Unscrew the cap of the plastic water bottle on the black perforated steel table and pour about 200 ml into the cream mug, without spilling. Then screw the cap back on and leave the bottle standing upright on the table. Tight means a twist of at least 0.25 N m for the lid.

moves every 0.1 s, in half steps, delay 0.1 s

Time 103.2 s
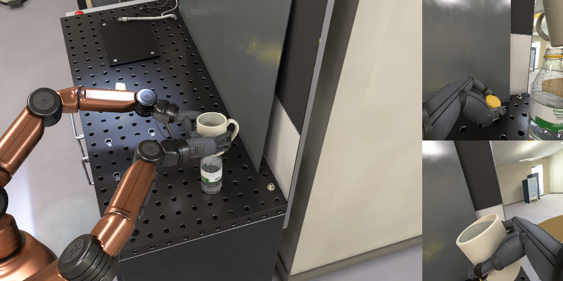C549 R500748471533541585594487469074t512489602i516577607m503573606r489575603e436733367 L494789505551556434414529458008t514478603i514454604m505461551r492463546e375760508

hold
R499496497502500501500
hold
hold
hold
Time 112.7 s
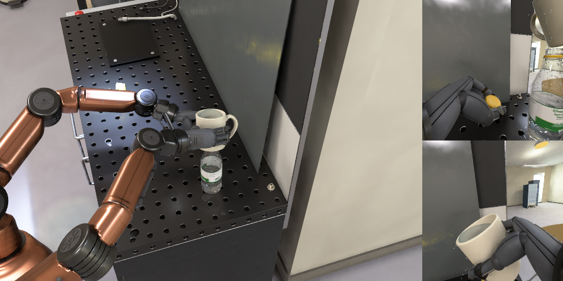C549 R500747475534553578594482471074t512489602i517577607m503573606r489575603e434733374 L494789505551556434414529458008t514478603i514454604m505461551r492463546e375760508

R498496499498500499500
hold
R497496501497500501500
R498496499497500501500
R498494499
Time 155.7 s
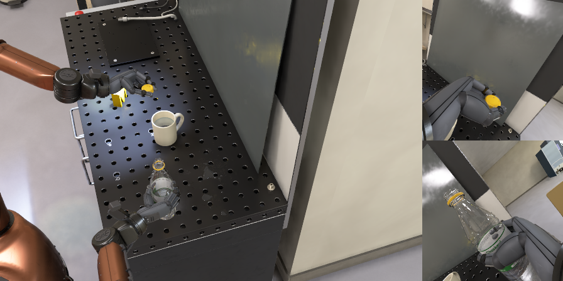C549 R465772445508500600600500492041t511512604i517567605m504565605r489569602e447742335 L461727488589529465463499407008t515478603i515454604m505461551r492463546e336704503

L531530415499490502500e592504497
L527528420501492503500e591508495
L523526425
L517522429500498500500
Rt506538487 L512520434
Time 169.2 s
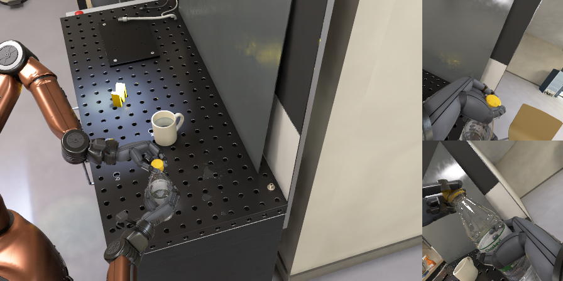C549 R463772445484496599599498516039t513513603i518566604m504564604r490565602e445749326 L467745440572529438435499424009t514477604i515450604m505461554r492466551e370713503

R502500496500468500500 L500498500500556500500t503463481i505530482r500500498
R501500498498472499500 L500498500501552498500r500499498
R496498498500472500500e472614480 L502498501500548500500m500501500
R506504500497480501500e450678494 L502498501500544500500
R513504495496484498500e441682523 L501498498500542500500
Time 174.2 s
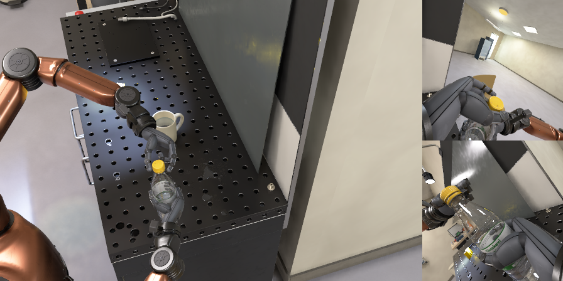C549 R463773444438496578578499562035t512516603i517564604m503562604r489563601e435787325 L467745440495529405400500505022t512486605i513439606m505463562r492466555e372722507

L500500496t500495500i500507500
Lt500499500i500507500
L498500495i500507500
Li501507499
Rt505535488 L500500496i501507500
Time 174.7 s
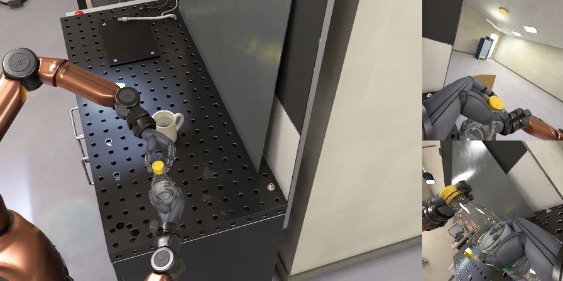C549 R463773444438496578578499562035t511516603i517564604m503562604r489563602e435787325 L467745439495529405400500505017t513485605i513448606m505463562r492466555e372722507

L500502496t501489498i502509497
L498502495t502472492i504522490m500500498r500500498
Lt504459482i507533478m500500497
R500498500498494499500 L498500495500508500500t505458480i507533477r500500497
R500500500498488499500 L500500496500520500500t505458480i508532478m500500498
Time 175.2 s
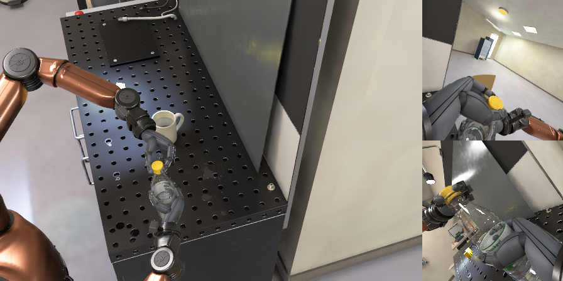C549 R463773444437496578578498563035t511516603i517564604m504562604r489563602e435788325 L466746439494529405400500506011t513482604i514454604m505462559r492466553e372722507

R502500501497482501500t506535488 L503500497500532500500t504460481i507532478m500500498r500500498
R502500501499478502500 L501498498500540500500m500500499r500500498
R503500499500474500500 L501498498500546500500m500501500r500500498
R503500499498472499500 L501498498500550500500i507530480m500502500r500500498
R500502500498474499500 L499498497502544501500
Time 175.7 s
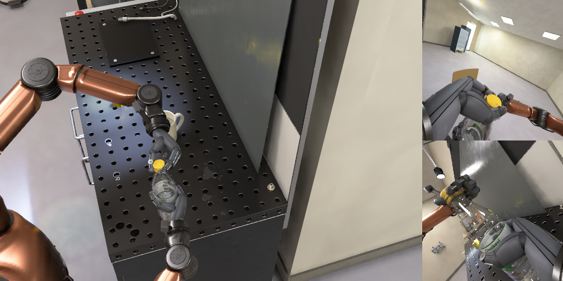C549 R463772443424496565565498576035t513515603i517564604m504562604r489563601e437788331 L466746438463529412408500539007t515478604i514455604m505461551r492466550e384727502

R500500500500480500500 L497498497502534501500r500499498
R498500499499488502500 L496496498500520500500
R498498499498504499500 L497498501500490500500
hold
L496498500m501500504r500499499
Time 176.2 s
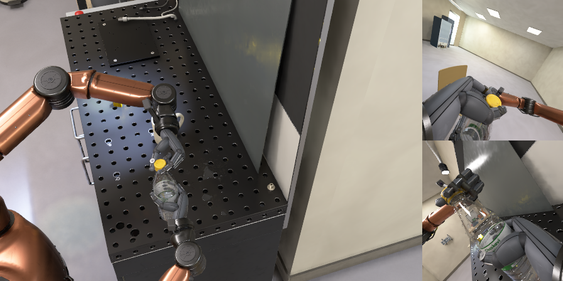C549 R463773443420496560560498580035t514515603i517564604m504562604r489562601e439786335 L466746439453529417413500549006t516478604i514457603m505462549r492465548e392731497

hold
hold
R498500499500500500500 L497496501t500478492i503517491m500500502
R499500497500502500500 L498494504502502501500t500498500i500502500m500500501
R501502498 L502494505t500502500i500498500r500501501
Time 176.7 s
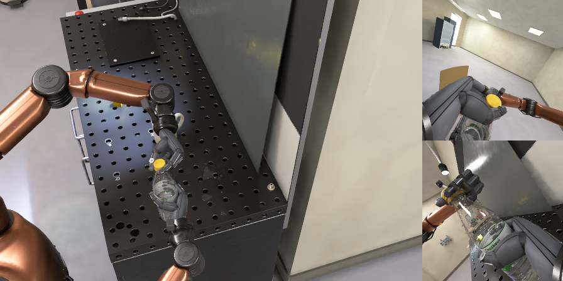C549 R463772443420496560560498580035t514515603i517564604m504562604r489562601e439786335 L466746439453529417413500549007t515479604i515457603m505462549r492464547e391730498

L504494506t500503500i499497500
L503494508t500506499i499488500m500501502r500501502
R498498499500500500500 L503496508500498500500t499515500i499475501m500503505r500501504
R498496499502510501500t501535488i501479496r500494498 L500498506502482501500t498514500i499473499m500500507r500501505
R498498499500520500500 L498498506502462501500t498505501i500484500m500500509r500501505
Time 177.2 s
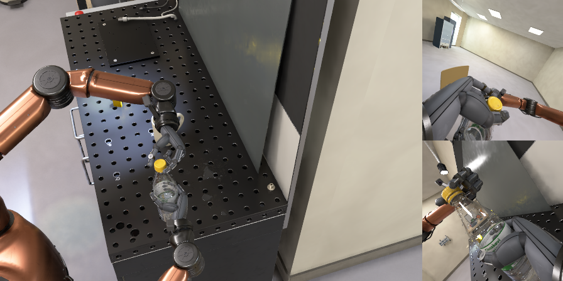C549 R463773443421496561561499579035t514516603i517564604m503561604r489562601e439786334 L467745440454529416412500548027t515491604i513438605m505464553r492466550e392730497

R496498500500534500500 L491496505500440500500t499498500i500497500m500500507r500500504
R496498500501544498500 L488498504498424499500t499496500i500503501m500500505
R496496500501546498500 L486502503499416502500
R496496500500546500500 L489502500501418503500
R496498498500540500500 L490502498502426501500m500500501
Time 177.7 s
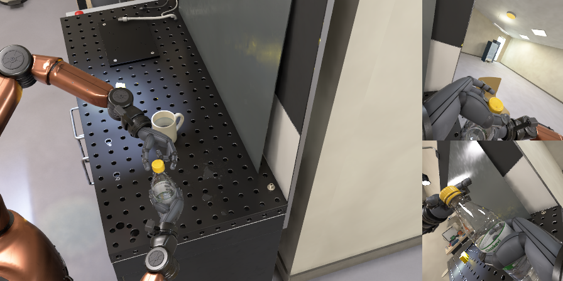C549 R463773444447496585585499553035t512516603i518564604m504562604r489563601e435785323 L467745441512529405401499487032t513492604i513430605m505463562r492466555e368720507

R498498499500532500500 L492502499500442500500
R499498502500522500500 L496502500500460500500
L497500501
hold
L500498500500500500500
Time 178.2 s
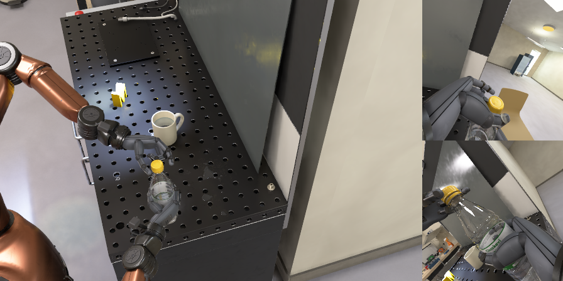C549 R464773444466496594594499534034t512516603i518564604m504562604r489563601e438772318 L466745441546530417413499451032t513491604i513430605m505463562r492466555e360719509

hold
hold
Rt505534489 L502500496t500495500i500505500
L502502494
Lt500495500i500505500
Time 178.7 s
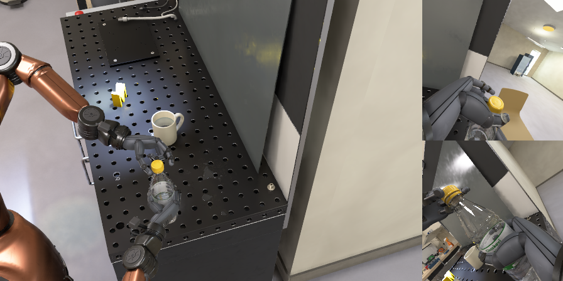C549 R464773444466496594594499534035t512516603i518564604m504562604r489563601e438772318 L467745441546530417413499451029t513489604i513433605m505463562r492466555e361719509

L502500496t500496500i500505500
Lt500496500i500505500
L500500496t500496500i500505500
L500500496i500505500
L502500496t500501500i500505500
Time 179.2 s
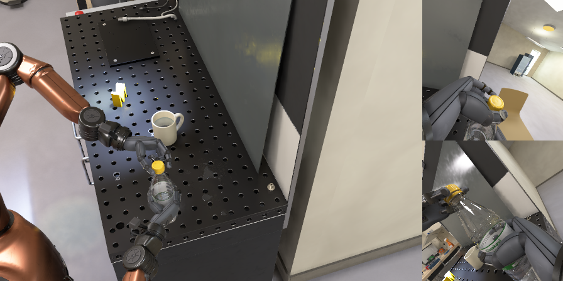C549 R464773444466496594594499534034t513516603i518564604m504562604r489563601e438773318 L467745440546530416413499451020t513484604i513440605m505463562r492466555e362719509

L502500496i500505500
L502500494i500505500
L500502494i500505500
Li500505500
L502500496i500505500
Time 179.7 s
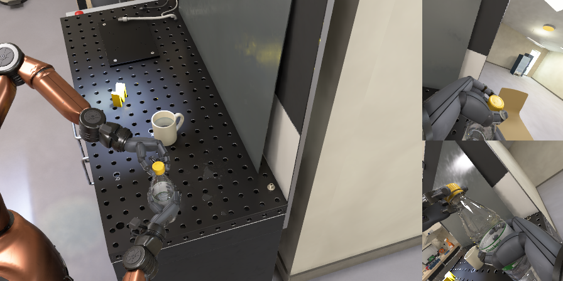C549 R464773444466495594594499534034t513516603i518564604m504562604r489563601e438773318 L468746439546530416413499451017t513485604i513447605m505463561r492466555e362720509

L502500496
R499498502498496499500 L502500496500510500500t501484497i502514494m500500499r500500499
R499498502498488499500 L502500496500522500500t503469491i506527486m500500498r500500498
R500500500496480498500 L502500496500534500500t504459482i508535476m500500497
R503500499496474498500 L502498496500546500500t503468488i506528484m500500498r500500498
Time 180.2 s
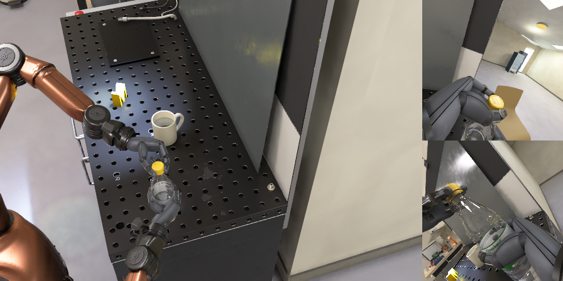C549 R463773444460495592592498540034t513516603i518564604m504562604r489563601e437776318 L468746439537530412408499461011t514481604i514452604m505463558r492466554e363720509

R503500499497470501500 L501498498500552500500t501474491i505522488m500499498r500500498
R503502499497470501500e491550533 L501496498501556498500t500472489i505524486m500500499r500500498
R503502499498470499500 L501496498501556498500t499476491i504521488r500500498
R503502499498470499500 L501496498500550500500i504520489m500500502r500500498
R501502498500476500500 L498496499499538502500r500500498
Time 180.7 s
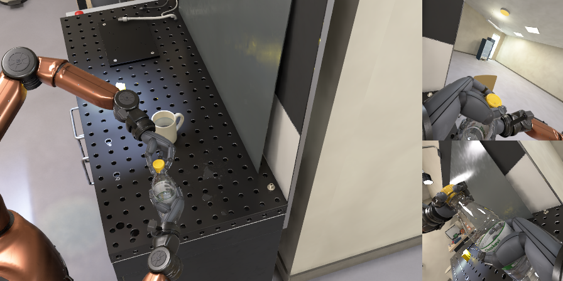C549 R463772444438497579579498562034t514516603i519564604m504561604r489562601e434788325 L467746438493530405400500507007t516478604i514455603m505462549r492466551e372721506

R498502499500484500500 L496498498499526502500t499473489i504523487r500500498
R498500499500488500500 L496498498500520500500t499474490i504522488r500500498
R500500500499490502500 L498496499500518500500t499476491i504519489r500499498
R500502500499490502500 L499498497500518500500
R500502500500488500500 L499498497502518501500i504519490
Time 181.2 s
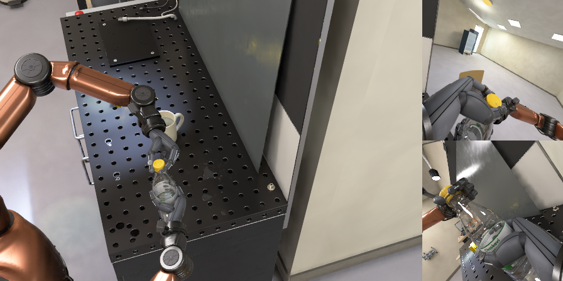C549 R463773443430496571571499570034t514516603i519564604m504561604r489562601e435789329 L466746438474529408404500527007t515478604i514455603m505463548r492466548e380724503

R500500500500488500500 L499496497502518501500r500499499
R500500500500490500500 L498496499500516500500
R498500499500502500500 L498500499500494500500
hold
hold
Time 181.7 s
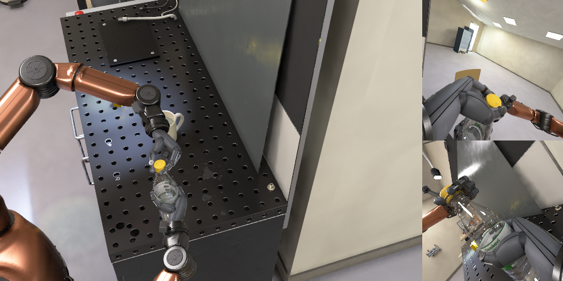C549 R463773443429496570570499571034t514516603i519564604m504561604r489562601e436789331 L466747438472530409404500529007t515478604i514455603m505462549r492464547e383725502

R500498500
hold
R500498500498496499500 L498498499500506500500
R497498501498492499500t502534489i498479496r501494499 L498496499500512500500
R499498502498488499500 L500496500499518502500
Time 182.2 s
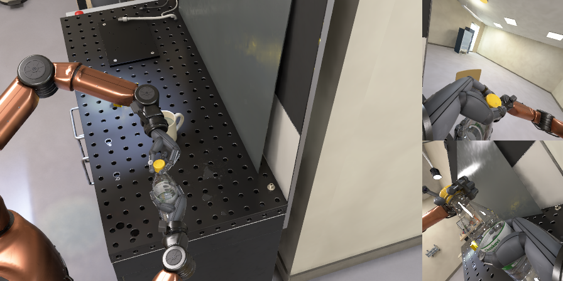C549 R463773443428497569570499572034t514516603i519564604m504561604r489562601e436789330 L466746438470530409405500531007t515478604i514455603m505462549r492464547e382725502

R500500500500484500500 L501498498499522502500t499473489i505523487r499499500
R500500500500482500500e513488521 L499498497500526500500t499475490i505522488
R500500500498482499500 L497498497500530500500t499471488i505525485
R500500500498484499500 L498498499500526500500t500467485i506528482
R498500499500488500500 L498498499500518500500t501466483i507529480
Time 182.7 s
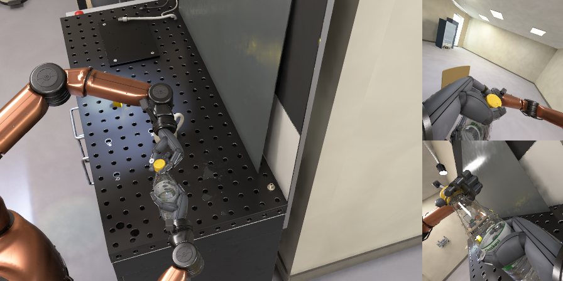C549 R463772443420497561561499580034t513516603i518564604m504561604r489562601e438787334 L466746438453529417413500549007t514478604i514455603m505463548r491464547e390728498

R497500501 L496498498500510500500i506528481
R497500501500494500500 L496498498500508500500
R498500499500492500500 L499498497500510500500
L501498498500510500500t500469486i505525485
Lt501466483i506528482
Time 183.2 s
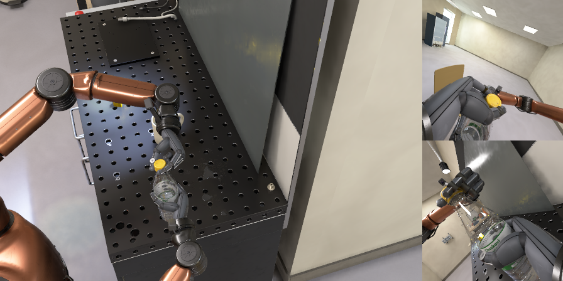C549 R463773443418497557557499582034t514516603i518564604m504561604r489562601e439786336 L466746438447529420417500555006t515478603i514455603m505463548r491463547e394730495

Rt501534489 L496496498
Li506528481
hold
hold
hold
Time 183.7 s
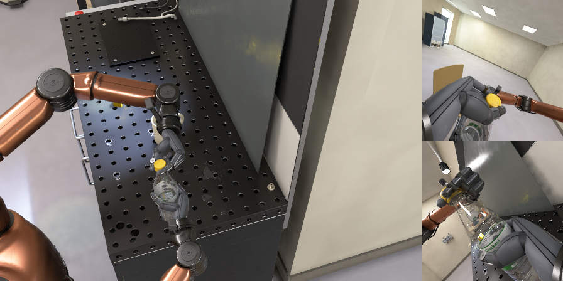C549 R463772443418496558558499582034t513516603i518565604m504561604r489562601e439786336 L466746438447529421417500556006t515478603i514455603m505463548r491463547e395731495

hold
L496496498
hold
hold
hold
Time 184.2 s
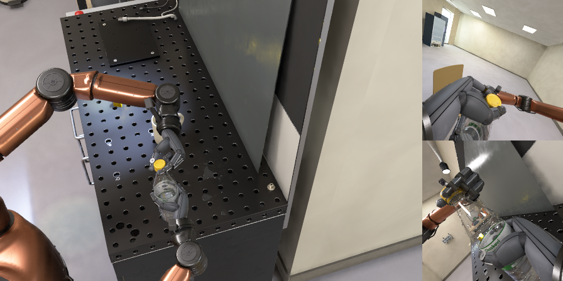C549 R463772443418497558558499582034t513516603i518564604m504561604r489562601e439786336 L466746438447529421417500556006t515478603i514455603m505463548r491463547e395730495

L499496502t500481494i503515493m500500502
L501496503t499500500i500501500m500500501
L501498503t500502500i500498500
L502498505t500503499i500496500
L503498508502504501500t500508500i500487501m500500503r500501502
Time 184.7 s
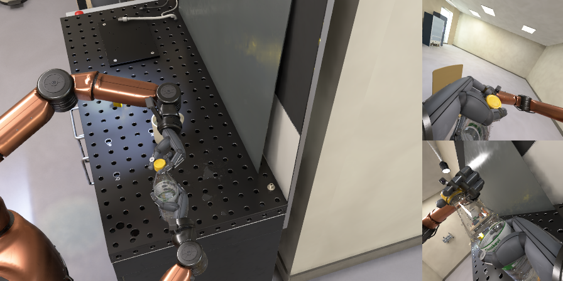C549 R463773443418497557557499582034t513516603i517565604m503560604r489562601e439786336 L466746439446529421418500557011t514481604i514452604m505463548r491463547e395731495

L505500509t499521500i499470501m500501507r500501504
R500496500501498498500 L505500509t499526499i500466499m500501509r500501504
L506498511t499513500i500480500r500501505
L510494517t499502500i500495500m500500505r501501504
R498498499 L515492526500498500500m500500505r501501504
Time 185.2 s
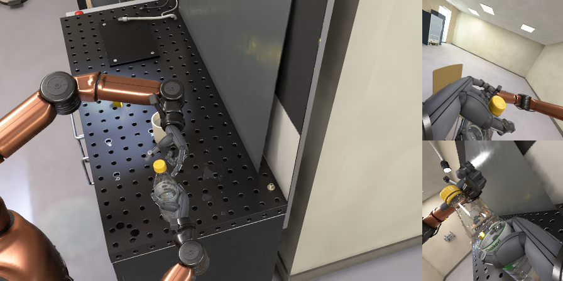C549 R463773443417497555556499583033t512516603i517564604m503560604r489562601e440786337 L468745442445529422418500558050t513504604i513419605m505464557r491465552e397732493

L512488540500494500500
L505482550500488500500t500498500
L495476563500478500500t500499500
L484472569500470500500
L476468574500466500500
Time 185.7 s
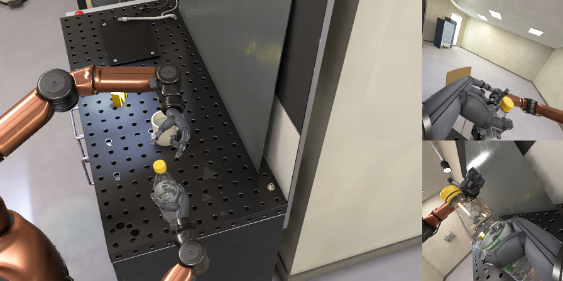C549 R463773443417497555555499583033t512516603i517564604m503560604r489562601e440786337 L469741455455529416412500547045t513500604i513421606m505464562r492466555e395731494

L472466577500464500500
L472466577500462500500
L471468575500462500500m500500501
L472470566500466500500e424472522
L478474558500470500500
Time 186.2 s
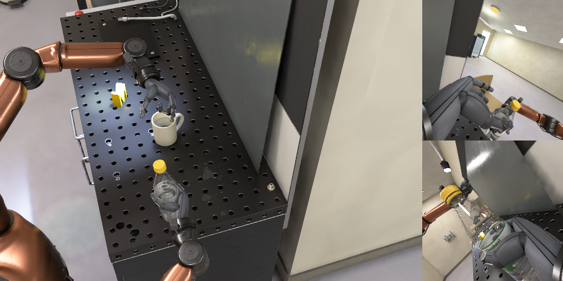C549 R463773443417497555555499583033t512516603i517564604m503560604r489562601e440786337 L463732475486530406401500514045t513500604i513422606m505464562r492466555e373720505

L485482541498480499500
L491488522498488499500
L496496509
L498498504
hold
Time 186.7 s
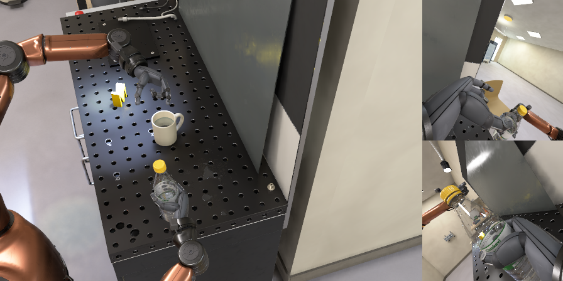C549 R463773443417497555555499583033t512516603i517564604m503560604r489562601e440786337 L460729483499529404400500501045t513500604i513422606m505464563r492466555e363716507

hold
hold
hold
L500500500
hold
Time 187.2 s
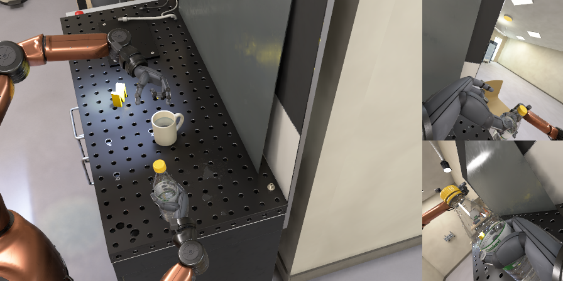C549 R463773443417497555555499583033t512516603i517564604m503560604r489562601e440786337 L460729483499529404400500501045t513500604i513422606m505464563r492466555e363716507

L501500498
hold
hold
hold
R504500502500504500500
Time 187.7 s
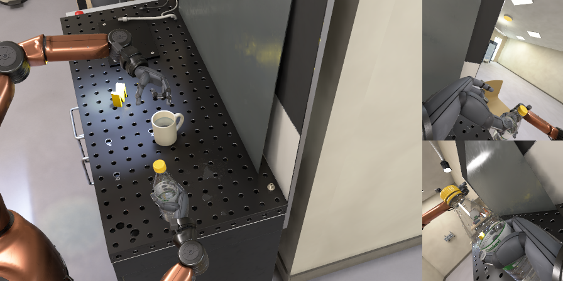C549 R463773443417497555555499583033t512516603i517564604m503560604r489562601e440786337 L461729483499529404400500501045t513500604i513422606m505464563r492466555e363717507

R508500506502508501500
R514500508502514501500
R521500511502520501500
R528502516504528502500
R533502520504534502500
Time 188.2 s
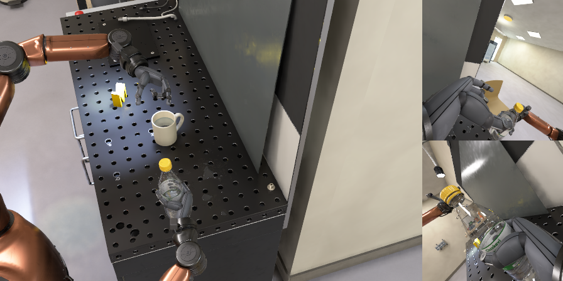C549 R467773446425495565566498575033t512516603i517564604m503560604r489562601e439787336 L461729483499529404400500501045t513500604i513422606m505464563r492466555e363717507

R536502522506536502500
R536504522505536504500
R536504522505538504500
R536502522504538502500
R536502524504538502500
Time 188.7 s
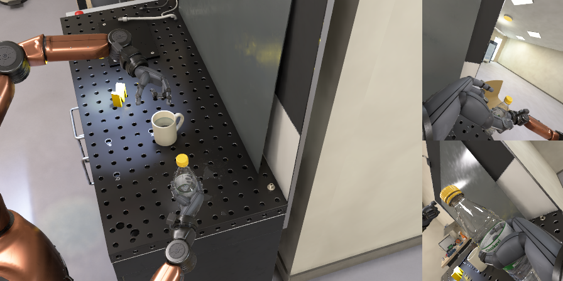C549 R478774452451490587587497549033t512516603i517564604m503560604r489562601e437790336 L461729483499529404400500501045t513500604i513422606m505464563r492466555e363717507

R538502524506538502500
R539504525506538502500
R542508524503538503500
R547510522501538503500
R554514522502538501500
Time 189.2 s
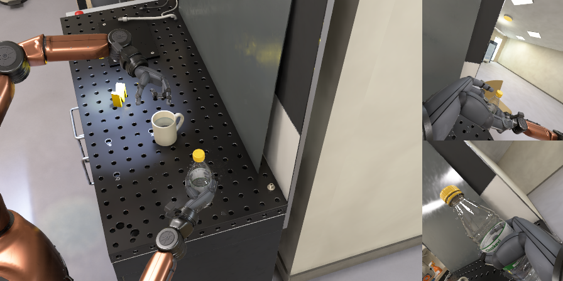C549 R491776459484485598599498516033t512516603i517564604m503560604r489562601e439789341 L461729483499529404400500501045t513500604i513422606m505464563r492466555e363717507

R558516522500536500500e511492552
R562518522500538500500e516476554
R565518521500538500500e518466562
R563518520500536500500e514464571
R557520519500534500500e508464570
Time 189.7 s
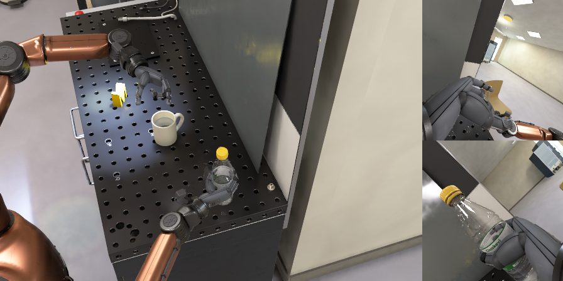C549 R508781465518485597598498481033t512516603i517564604m503560604r489562601e442785355 L461729483499529404400500501045t513500604i513422606m505464563r492466555e363717507

R549522518500530500500e503466571
R538522514499522502500e500478563
R527520507499516502500e493492547
R516520504500510500500t504533489i500478496r501493498e491498533 L498498499
R506518502e496498520
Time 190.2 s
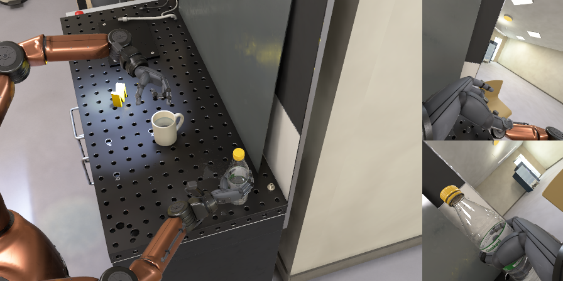C549 R520787469539484591592499461033t512516603i517564604m503560604r489562601e442779372 L461729483499529404400500501045t513500604i513422606m505464563r492466555e363717507

R502512501e499496508
R500506500e500494504
R500502500
hold
R498500499497500501500
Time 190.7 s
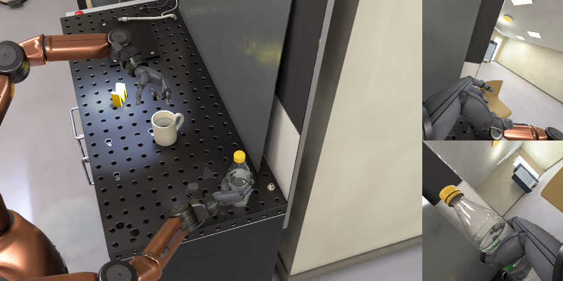C549 R520789469539484591592498460033t512516603i518564604m503560604r490562601e441778376 L461729483499529404400500501045t513500604i513422606m505464563r492466555e363716507

hold
hold
hold
R500500500499500502500
R500502500500500504500
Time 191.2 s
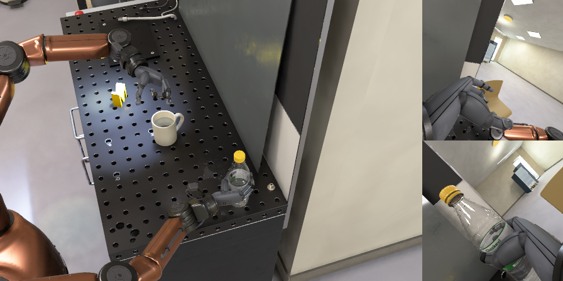C549 R520790469539485591592499460033t512516603i518564604m503560604r490562601e442778375 L461729483499529404400500501045t513500604i513422606m505464563r492466555e363716507

R500504500500500504500
R500504500498500504500
R500504500
R498502499
R498502499
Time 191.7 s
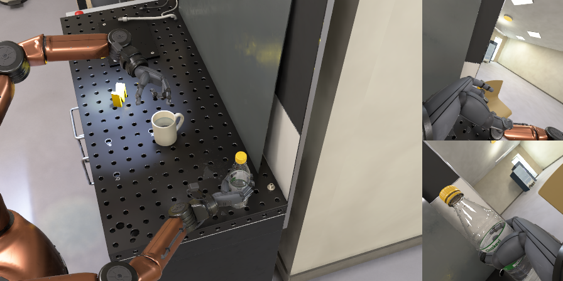C549 R521791469540487591592501460033t512516603i518564604m503560604r490562601e442778375 L461729483499529404400500501045t513500604i513422606m505464563r492466555e363716507

R500502500
R500504500
hold
R500498500
hold
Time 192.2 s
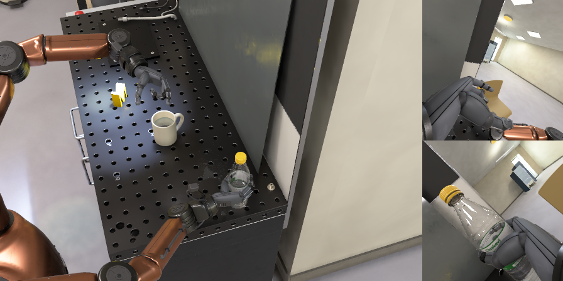C549 R520791469540487591592501460033t513516603i518564604m504560604r490562601e441778375 L460729483499529404400500501045t513500604i513422606m505464563r492466555e363716507

hold
hold
hold
hold
R499500497t502521495i499487498m500495498r500496499
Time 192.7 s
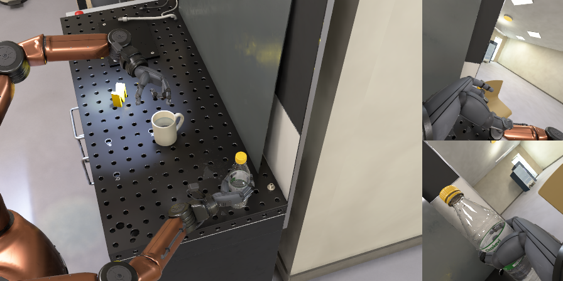C549 R521791469540487591592501460033t513516603i518564604m504560604r490562601e442778375 L461729483499529404400500501045t513500604i513422606m505464563r492466555e363716507

R497502497t500504500i500498500m500499500r500499500
R497502497t500498500i500502500m500502500r500502500
R497500497t500497500i500503500m500504500r500504500
R498500495t500494500i500506500m500509500r500508500
R498500495t500481501i500519500m500520501r500521501
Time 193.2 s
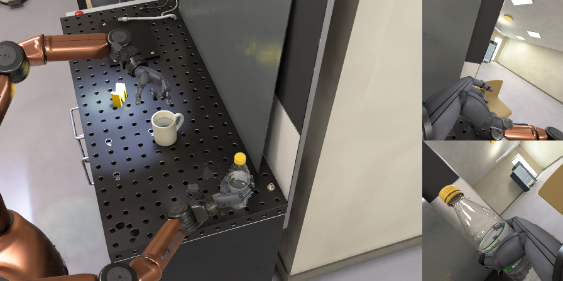C549 R520791468540487591592501460042t513511603i518568604m504564604r490565601e442778374 L461729483499529404400500501045t513500604i513422606m505464563r492466555e363716507

R498500495t500476499i499524498m500527500r500524500
R498500495i499516498m500519500r500516500
R498500495t500493499i499505499r500507500
R497498497m500502500r500503500
R495496491i500499501
